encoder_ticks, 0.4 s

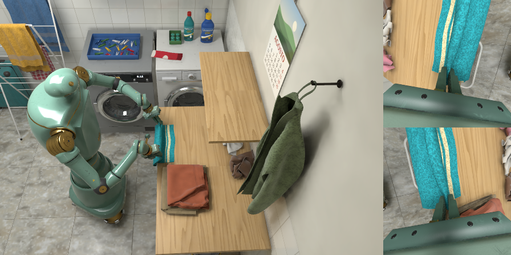R joints 35 25 -40 108 57 -95 -22, 522 -116 917, 50 25 -83, 85 4 53, 8. L joints 40 34 -48 108 60 -87 -19, 522 136 916, 50 -25 -83, -85 5 -53, 6. Torso joints 366. Base. Camera 615 -1070 2450, 6 60 -80, 100 -6 3
2445,2335,1594,3274,2699,965,1801,8,2507,2436,1498,3282,2729,1055,1833,6,366,0,0,2048

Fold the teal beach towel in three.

2570,2274,1599,3062,2913,840,1803,8,2633,2362,1486,3067,2969,934,1803,4,366,0,0,2048
